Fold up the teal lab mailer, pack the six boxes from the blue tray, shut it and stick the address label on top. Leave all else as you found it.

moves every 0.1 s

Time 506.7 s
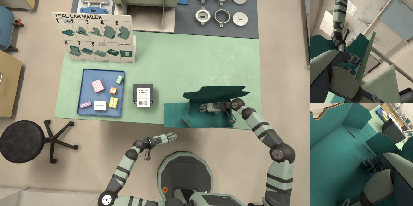C580 R586776287496600492401497514081t512490603i518588605m504589605r489590602e638698231 L523777244544589513415546473081t512510603i517410604m504410605r488421605e451717177

L510487495488489529500r502489497
L510488496489490527500
L509490497490491524500r500497499
L507494499494494516500
L504497500497497507500
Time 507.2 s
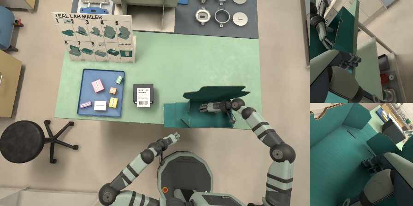C580 R586776287496600492401497514081t512490603i518588605m504589605r489590602e638698231 L526772242501600501411501454081t512510603i517410604m504410605r490410602e453709188

hold
L500500499500500500500
Rm499493502
hold
hold
hold
Rm499494502
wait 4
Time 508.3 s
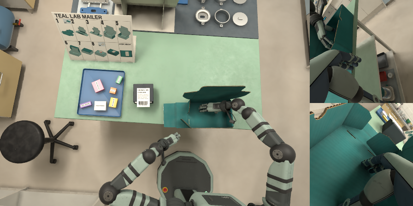C580 R586776287496600492401497514081t512490603i518588605m504589605r489590602e638698231 L526772242500600500411500454081t512510603i517410604m504410605r489410602e453709189

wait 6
Rm499494503
hold
hold
Rm499495502
hold
hold
hold
Rm498495501
hold
hold
hold
hold
hold
R503501493m499495502
R503494488
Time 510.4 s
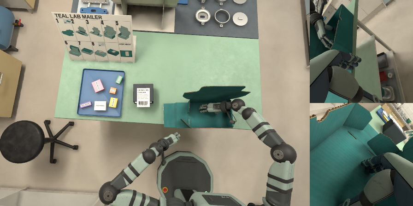C580 R586776286497600491401498514081t512490603i518588605m501589606r489590602e639697231 L526772242500600500411500454081t512510603i517410604m504410605r489410602e453709189

R504492479498498497500
R505493471499496498500
R505496466499495499500m501503499e510483494
R504499467499495500500m501504498
R504500472499495500500
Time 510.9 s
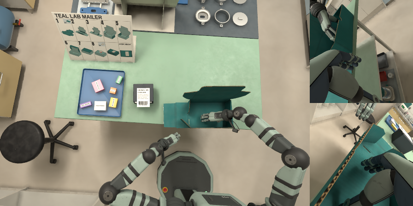C580 R587774273499599489400500508081t512490603i518588605m503588606r489590602e643687227 L526771242500600500411500454081t512510603i517410604m504410605r489410602e453709189

R504500477499496500500m501502499
R502500482
R501500484
R499500483
R498499482500501500500
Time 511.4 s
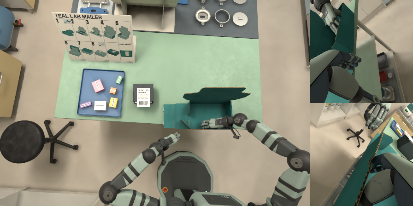C580 R587774262499599488400500504081t512490603i517588605m504589605r489590602e645682225 L526772242500600500411500454081t512510603i517410604m504410605r489410602e453709189

R498499484
R499500490500502500500
R501500505500503500500
R502499520500504500500
R502499533501505500500
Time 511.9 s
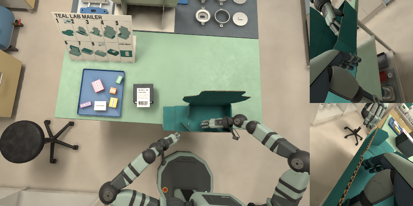C580 R587774263499599488400500508081t512490603i518588605m504589605r489590602e645681224 L526772242500600500411500454081t512510603i517410604m504410605r489410602e453709189

R503499538501506500500
R503500536501506500500
R502501529501505500500
R501508516501503500500
R501514505
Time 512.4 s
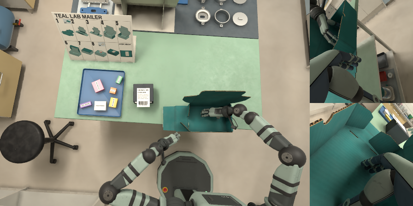C580 R588776280498599490401500517081t512490603i518588605m504589605r489590602e642689228 L526772242500600500411500454081t512510603i517410604m504410605r489410602e453709189

R501512500
hold
Rm498501501
Rm498501502
Rm497501502
hold
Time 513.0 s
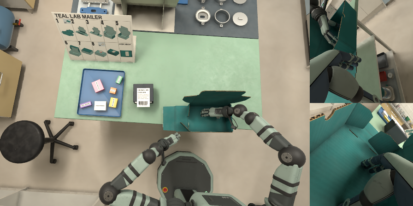C580 R588776280496600491402497517081t512490603i518588605m505589604r489590602e643691229 L526772241500600500411500454081t512510603i517410604m504410605r489410602e453709189

Rm496501502
hold
R501508498498501497500m496502502
Rm495502502
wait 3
Rm495503500
hold
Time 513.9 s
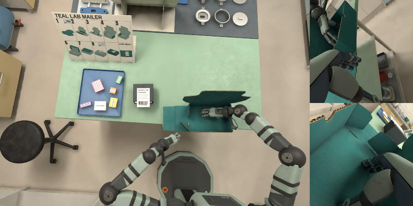C580 R588776280495599491402497517081t512490603i518588605m504589606r489590602e643691229 L526772241500600500411500454081t512510603i517410604m504410605r489410602e454709189

Rm495504500
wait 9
Rm496502500
hold
hold
hold
hold
hold
hold
hold
Rm496502501
hold
hold
hold
hold
hold
hold
Rm497501501
Rm497501502
hold
hold
hold
hold
hold
Rm497502500
hold
hold
hold
hold
hold
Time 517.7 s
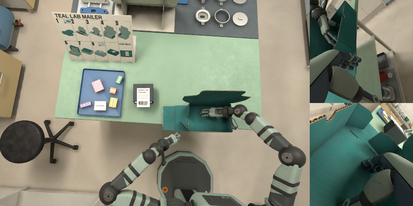C580 R588776280495599491402497517081t512490603i518588605m503590605r489590602e643691229 L526771241500600500411500454081t512510603i517410604m504410605r489410602e453709189

L504502509500503500500
L508503519500506500500e509497523
L513504526500508500500
L515504529500509500500
L516502531500509500500
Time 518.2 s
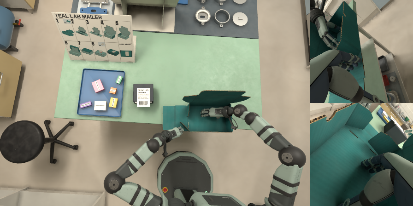C580 R588776280495599491402497517081t512490603i518588605m504590605r489590602e643691229 L532773253500600500406500465081t512510603i517410604m504410605r489410602e459707200

L517500531500509500500
L518499530500509500500
L520499528500509500500
L523500522500510500500
L526500515501511500500
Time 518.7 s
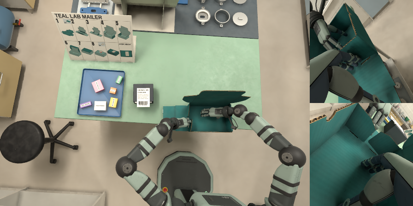C580 R588776280495599491402497517081t512490603i518588605m504590605r489590602e643691229 L542773266500600500402500482081t512510603i517411604m504411605r489410602e471703217

Rm496501501 L527500504501511500500
L527500495500512500500e517501516
L522500489500511500500
L515501487500508500500i501499500
L508500491500505500500
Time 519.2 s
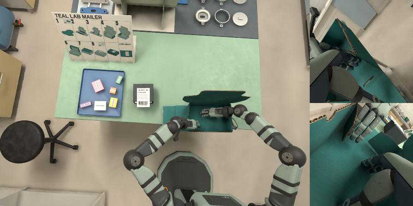C580 R588776280495599491402497517081t512490603i518588605m503590605r489590602e643691229 L553773263500600500400500500081t512510603i517411604m504410605r489410602e479702224

hold
L500500500
L497500501500499500500
L483498509500494500500
L466495516500490500500
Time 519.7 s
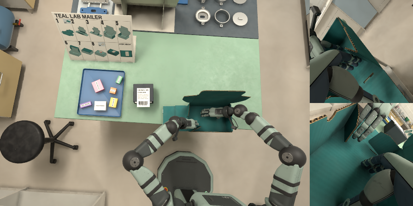C580 R588776280495599491402497517081t512490603i518588605m503590605r489590602e643691229 L549772265499600500400499495081t512510603i518411604m504410605r489410602e478702223

L452494512500488500500
Rm497500501 L450494502500489500500
L467497498
L488499499500498500500
hold
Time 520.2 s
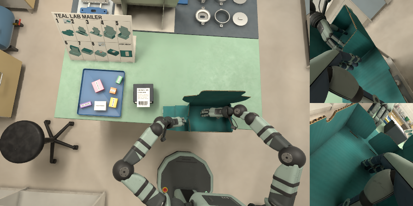C580 R588776280496599491402497517081t512490603i518588605m503589605r489590602e643691229 L533771266500600500401500483081t512510603i518411604m504410605r489410602e468702214

hold
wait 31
Rm496500502
hold
hold
hold
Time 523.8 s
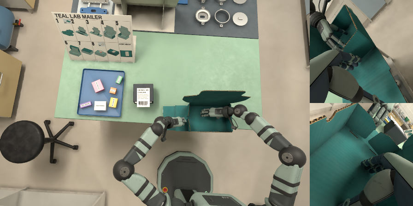C580 R588776280495599491402497517081t512490603i518588605m503590605r489590602e643691229 L533771266500600500401500483081t512510603i518411604m504410605r489410602e469702214

hold
Rm497500500
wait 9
Rm497500502
hold
hold
R502502499 L488500490501498496500
R503496499 L477501478502496491500
R505495501 L470504465503495484500
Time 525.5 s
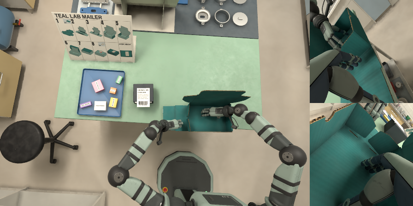C580 R589776280496599490402498518081t512490603i518588605m502592606r489590602e643690229 L529771263505600501402506480081t512510603i518411604m504410605r489410602e463704207

R507497502m499498500 L472508457505496478500
R507504501m502499499 L481518454507498471500
R505511500 L492527457508501467500
R502511499m502500499 L500539474506503470500
R502510499m502499500 L504550493505505476500
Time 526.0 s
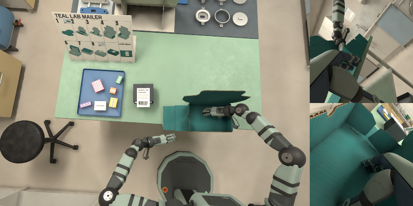C580 R591776281497600491402499518081t512490603i518588605m502591604r489590602e643691229 L523784243556582511420557482081t512510603i518411604m504410605r489410602e451717182

L506553503504506481500e517530548
L506547504504506484500e521544540
Rm500498502 L508530509503504490500
L509513519501502496500
Rm499498503 L510503528
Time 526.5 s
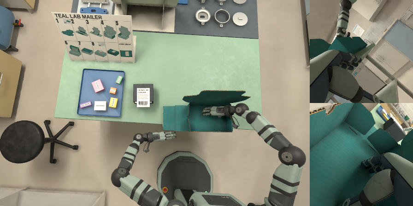C580 R590776282496600491402498518081t513489603i518588605m504590604r489590602e644692229 L526800249571570509431572491081t512510603i518411604m504410605r489410602e460733200

L509500529
L507492519500499500500
Rm500497502 L503481508
Rm499497502 L500471501
L500466500
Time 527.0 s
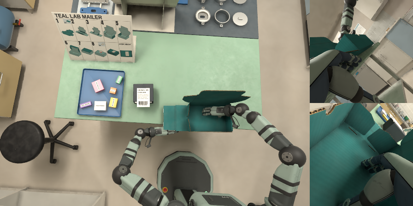C580 R590776282496600491402497518081t512489603i518588605m504590605r489590602e644692229 L528792256571570509431572490081t512510603i518411604m504411605r489410602e462731203

L499463500
L498462501
Rm499497502 L498462502
L500464502
L507466503m499497499
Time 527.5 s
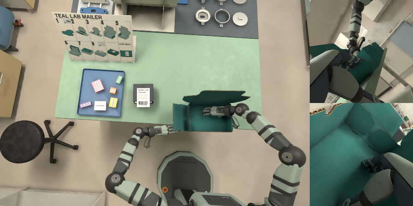C580 R590776282496600491402497518081t512490603i518588605m504590605r489590602e644692229 L528773257571570510431572490081t512510603i518411604m504412606r489410602e457720197

L516468505500499500500
L518473511500498501500
L514478516500498502500m500499500
L512481519500499503500i499498499
L511483520499499504500m501501500e507495512
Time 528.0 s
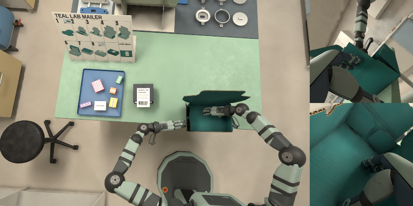C580 R590776282495600491402497518081t512490603i518588605m504590605r489590602e644692229 L535761264568572511429569488081t512510603i518413605m503409605r489410602e457715199

L510485518i499497499e506497512
L509487515500499503500m500501500
L506491510i500495498
L503496504500500501500
Li500497499
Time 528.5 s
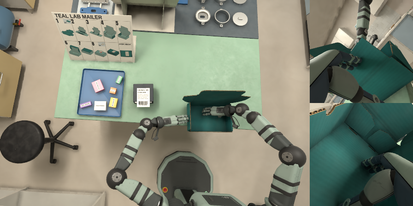C580 R590776282495600491402497518081t512490603i518588605m504590605r489590602e644692229 L538757269566574511427567488081t512510603i517412604m503410605r489410602e459713203

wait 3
Rm499497502 Li501498499
hold
hold
Li501498499
hold
Rm498496501
hold
hold
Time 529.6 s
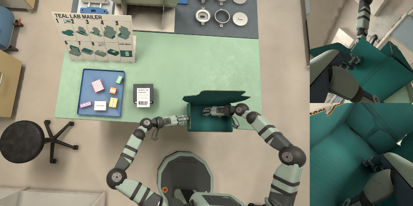C580 R590776282495600491402497518081t512490603i518588605m503590605r489590602e644692229 L538757269566574511427567488081t512510603i518412605m503410605r489410602e459713203

hold
hold
Rm499497502 Li500496498
hold
hold
hold
hold
Rm500497502 Li500495498
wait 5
Li500498499
hold
hold
Li500498499
hold
Rm499496501
L505499502
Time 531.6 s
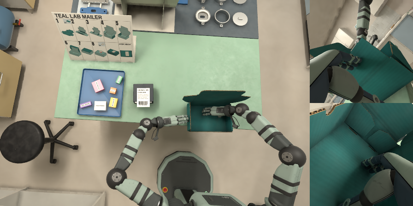C580 R590776282496600491402497518081t512490603i518588605m503590605r489590602e644692229 L538757269566574511427567488081t512510603i517411604m503410605r489410602e459713203

L511498506500501501500
L518498507500504502500i500497498
Rm499497502 L523499505499506504500i500496498
L525503503499506506500
L524506502499505508500i501495497
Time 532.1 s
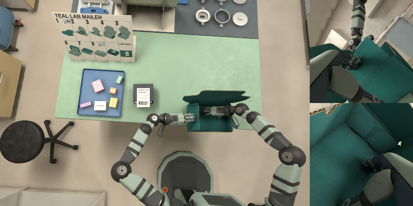C580 R590776282496600491402497518081t512490603i518588605m503590605r489590602e644692229 L547757272562578506422562493081t512510603i517411604m503412605r489410602e464712210

L523510501499504510500i500498499
L521512501499503513500i500499500m500498501
Rm499497502 L516514501499503513500m500497501
L511515501499502512500i500499500
L506516501499501511500m501499500
